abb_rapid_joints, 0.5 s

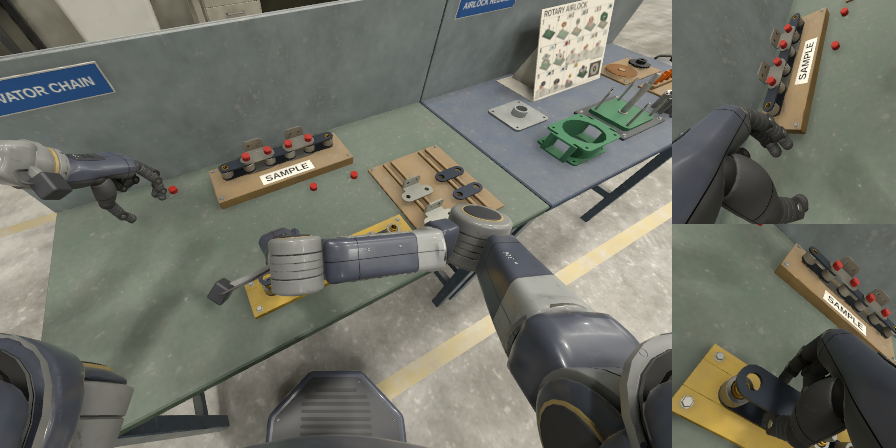R joints 0 62 -85 108 29 -92 72, 353 116 930, 0 0 -100, 89 46 0, 20, tips 15 22 124, 15 69 125, 6 45 63, -10 42 56, -22 42 51. L joints 92 88 -78 103 100 -66 -15, 433 369 1042, 0 0 -100, -90 43 0, 49, tips 15 -15 124, 24 -79 126, 6 -79 126, -10 -40 66, -21 -39 60. Torso joints 585. Base. Head 0 54. Camera 106 2 1436, 58 0 -81, 0 -100 0
T_ROB_R: MoveAbsJ [-0.2,62.2,-84.9,108.0,28.5,-92.3,72.0], vmax, fine, tool0;
T_ROB_R: g_MoveTo 19.7;
T_ROB_R: Set_thumb [15.1,22.3,124.3];
T_ROB_R: Set_index [14.9,68.9,125.1];
T_ROB_R: Set_middle [6.4,45.1,62.7];
T_ROB_R: Set_ring [-10.4,42.5,56.1];
T_ROB_R: Set_little [-21.9,41.7,51.0];
T_ROB_L: MoveAbsJ [91.7,87.7,-78.4,103.5,99.8,-66.0,-15.1], vmax, fine, tool0;
T_ROB_L: g_MoveTo 48.7;
T_ROB_L: Set_thumb [14.8,-14.9,124.4];
T_ROB_L: Set_index [23.9,-78.6,125.5];
T_ROB_L: Set_middle [6.3,-78.7,125.7];
T_ROB_L: Set_ring [-9.9,-40.3,65.9];
T_ROB_L: Set_little [-21.3,-38.6,59.8];
Set_torso [584.8];
Set_base [0.0,0.0,0.0];
Set_head [0.0,54.3];

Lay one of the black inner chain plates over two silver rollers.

T_ROB_R: MoveAbsJ [0.5,60.9,-86.2,107.8,27.0,-90.8,72.2], vmax, fine, tool0;
T_ROB_R: g_MoveTo 4.5;
T_ROB_R: Set_thumb [15.2,31.5,122.2];
T_ROB_R: Set_index [15.9,60.8,123.3];
T_ROB_R: Set_middle [6.4,45.0,62.2];
T_ROB_R: Set_ring [-10.6,42.7,55.8];
T_ROB_R: Set_little [-21.5,41.7,50.9];
T_ROB_L: g_MoveTo 49.3;
T_ROB_L: Set_thumb [14.9,-14.5,124.4];
T_ROB_L: Set_index [23.9,-78.7,125.5];
T_ROB_L: Set_middle [6.2,-78.8,125.7];
T_ROB_L: Set_ring [-10.0,-40.7,65.7];
T_ROB_L: Set_little [-20.9,-39.1,59.5];
Set_base [0.0,0.1,0.0];
